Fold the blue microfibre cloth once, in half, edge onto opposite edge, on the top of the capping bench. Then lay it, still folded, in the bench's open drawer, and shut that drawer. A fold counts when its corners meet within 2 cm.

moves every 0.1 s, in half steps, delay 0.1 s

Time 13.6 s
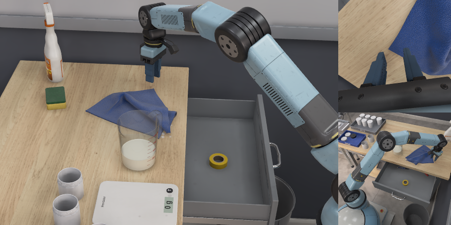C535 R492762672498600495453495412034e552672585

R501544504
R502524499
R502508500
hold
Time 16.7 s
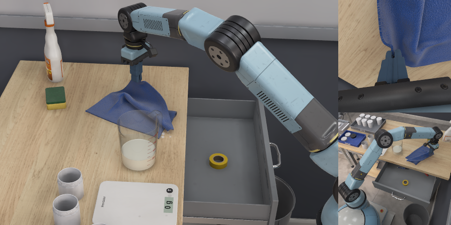C535 R475753659503600501435503424003e543675574

R424504449508536492500
R426524450508534492500
R429542452508532494500
R434548456507530496500
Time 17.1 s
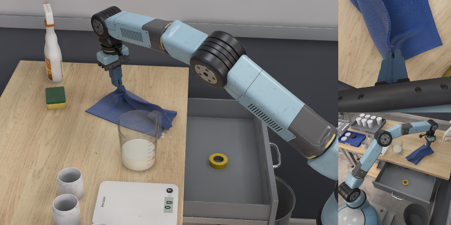C535 R459755648510599506419511443003e532686569

R447544465507524496500
R464532477505516497500
R482516488502508499500
R495502495500504500500
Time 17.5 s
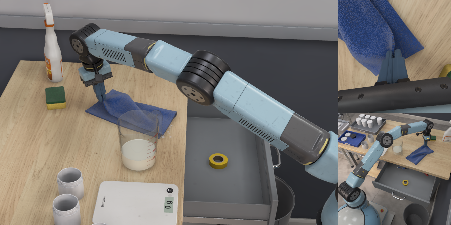C535 R449764642514599508412516456003e527696567

hold
hold
hold
R491504494502504500500
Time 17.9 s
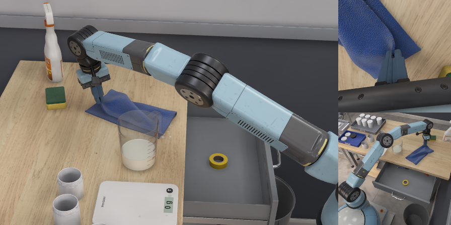C535 R448764641514599508411516457003e527696567

R480510487502508499500
R473516483503512497500
R473514483502512499500
R475512484504510499500
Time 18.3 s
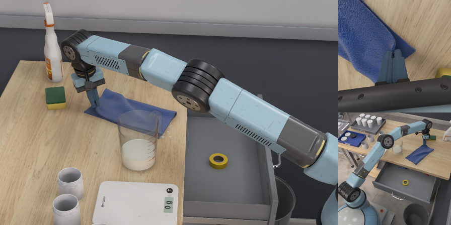C535 R443767638516598509409518464003e524702568

R478510487502508499531
R487506493502506500500
R496500499
hold
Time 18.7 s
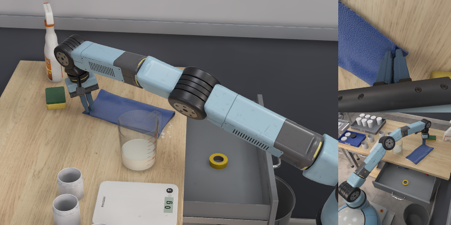C535 R440769637516598510407518468016e522707568

R502496500
hold
hold
hold
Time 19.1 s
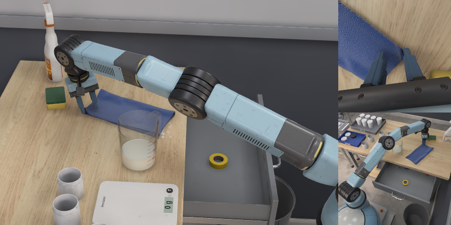C535 R440769637516598510407518468034e522706568

R496470499
R490442498500504500500
R494430499499522504500
R502440500498540508510
R511458505499554512500
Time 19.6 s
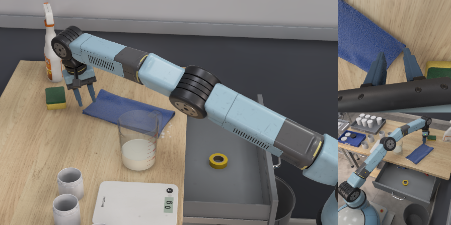C535 R439759636515599508404517477034e524707573

R515476506499558514500
R517488506499560514500e509456478
R518496510499560514500e508460475
R518500510499558512500
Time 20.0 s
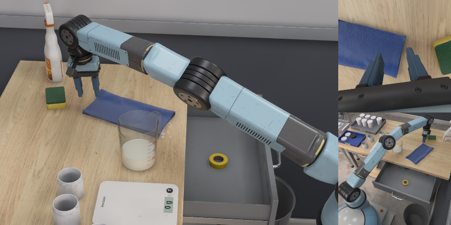C535 R442755638508600502402507518044e526698569

R521502515499552512500
R520514519500536508500
R519524523501522504500
R513520515
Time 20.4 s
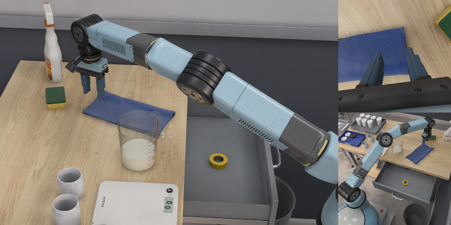C535 R446757641501600500413501549044e528693567

hold
hold
hold
R507518512500496500500
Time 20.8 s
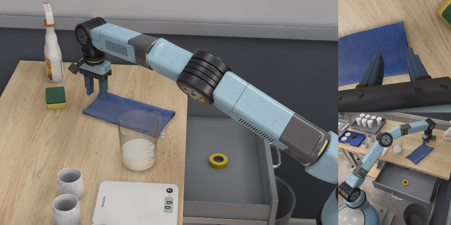C535 R446759642501600501414500551044e528693567

R513538524500494500500
R515550524500494500500
R509542512
R504534507500498502500
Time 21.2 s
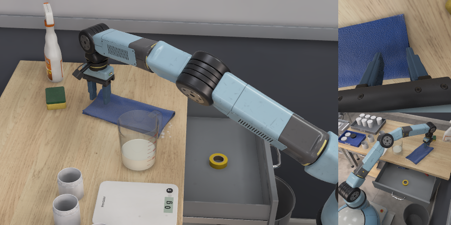C535 R449768646501600501412500548044e527696569

R503524503
R502512500
hold
R502504500500500498490
R502504500500500498490
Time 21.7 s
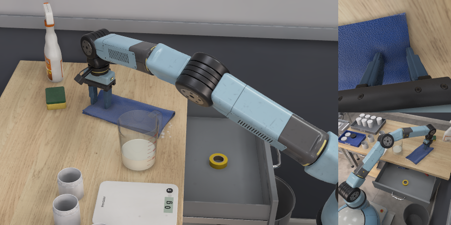C535 R449771647500600500412500547044e527697569

R502504500500500500490
R502504500500500500490
R500504500500500500490
R500504500500500500490
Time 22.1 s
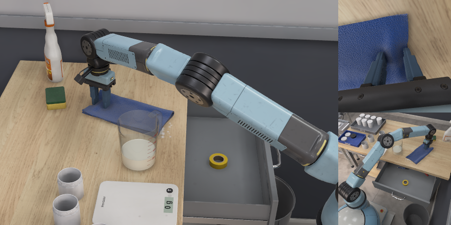C535 R449771647500600501412500547035e527697569

R502504499500500500490
R502504499500500500490
R500504498500498500490
R500504500498498500492
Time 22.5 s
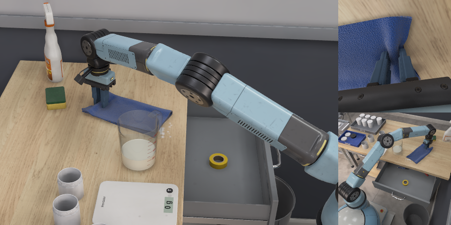C535 R449771647500600501412500547016e527697569

R500504500498500500492
R502504500500502500493
R502504500500500500494
R502504499500500500495
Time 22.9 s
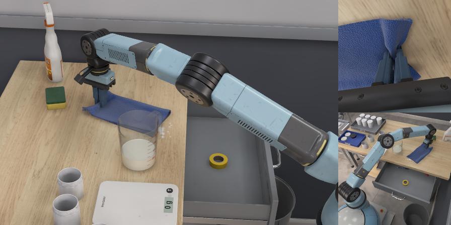C535 R449771647500600500412500547010e527697569

R502506500500500498495
R500504500500500498495
hold
hold
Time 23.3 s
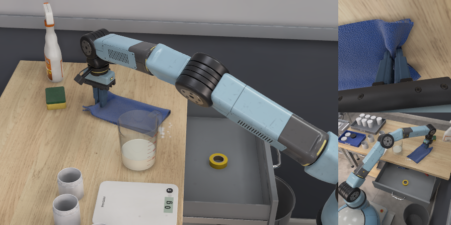C535 R449771647501600501412500547009e527697570

hold
hold
R505484497
R510460494500500502500
R519428490
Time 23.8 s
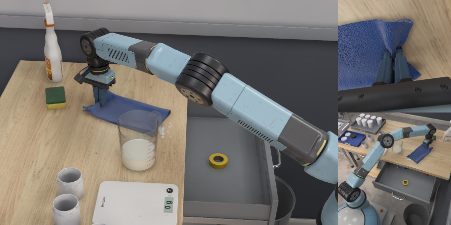C535 R450768646500600500412500547009e528695569

R526406486500498502500
R538398480498494500500
R547400476498490500500e532428462
R556404472500488500500
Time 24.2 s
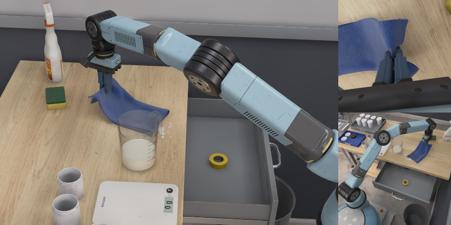C535 R456749643500600500410500543009e534681563

R559406469500486500500
R563408470500486500500
R561408469500484500500
R561408467500484498500
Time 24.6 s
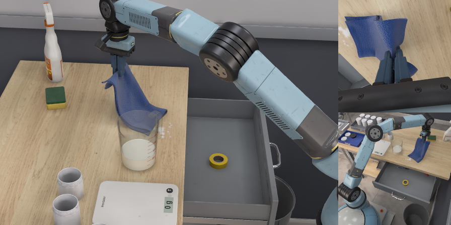C535 R469731636499600500406499534009e544664554

R561408469500484498500
R564410474500480500500
R568414481498476500500
R575430495498466500500
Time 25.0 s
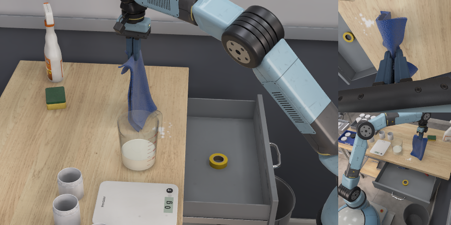C535 R482713631499600500402499520009e557651549

R578448510500456498500
R578466525500450500500
R570482533500448500500
R568492541500448500500
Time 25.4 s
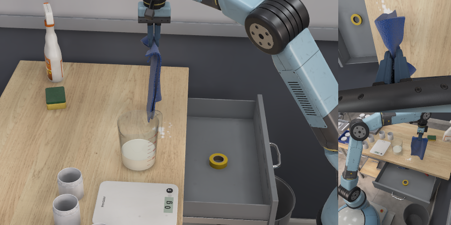C535 R497705635499600499401499486009e569643550

R565496540502448499500
R565496540500448500500
R563498539500450500500e529488515
R564498542500450500500
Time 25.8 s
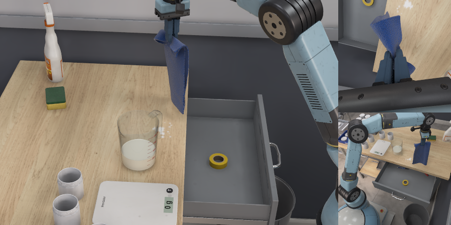C535 R510705643499600499412499452009e576640554

R563498539502448500500
R565498540500448500500
R565496540500448500500
R565498540500448500500
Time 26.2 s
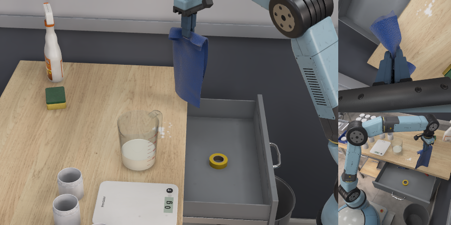C535 R523705652499600499436499423008e582638558

R565498540502448500500
R565496540502448500500
R564500542500448500500
R565516540500448500500
